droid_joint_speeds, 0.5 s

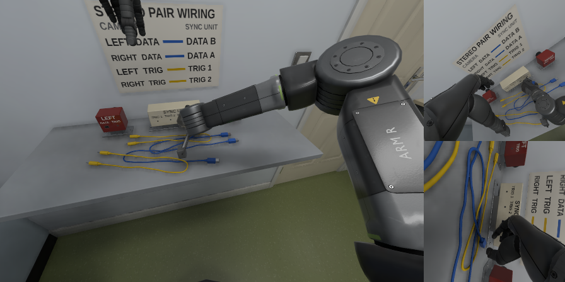R joints 124 18 -126 98 48 -57 42, 627 -95 39, 51 -54 -67, 72 69 0, 13, tips 15 27 124, 15 66 125, 7 44 74, -10 41 66, -21 39 59. L joints 127 9 -62 66 73 -112 52, 503 30 358, 0 0 -100, -100 0 0, 96, tips 15 12 123, 21 -106 124, 4 -106 125, -13 -107 122, -28 -104 102. Torso joints 230. Base. Camera 129 -22 396, 73 -20 -66, -24 -97 2

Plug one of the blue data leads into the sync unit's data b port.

[-0.11, 0.02, 0.01, -0.03, -0.12, 0.00, 0.03, 0.87, 0.000, 0.000, 0.000, 0.000, 0.000, 0.000, 0.000, 0.000, 0.000, 0.000, 0.000, 0.000, 0.000, 0.000, 0.000, 0.00, 0.00, 0.00, -0.01, 0.00, 0.00, 0.00, 0.00, 0.000, 0.000, 0.000, 0.000, 0.000, 0.000, 0.000, 0.000, 0.000, 0.000, 0.000, 0.000, 0.000, 0.000, 0.000, -0.001, 0.000, 0.000, 0.000]
